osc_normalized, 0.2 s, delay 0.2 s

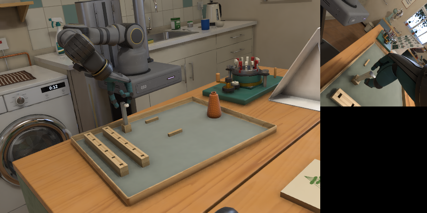R 378 -280 964, 0 0 -100, 11 99 0, 17, tips 12 19 104, 13 60 105, 6 37 62. Base. Camera 1102 -728 1264, -72 59 -36, 66 75 -9

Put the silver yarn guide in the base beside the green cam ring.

[0.000, 0.000, 0.000, 0.000, 0.000, 0.000, 0.76, 0.000, 0.013, 0.000, 0.000, -0.013, 0.000, 0.000, 0.000, 0.000, 0.000, 0.000, 0.000]
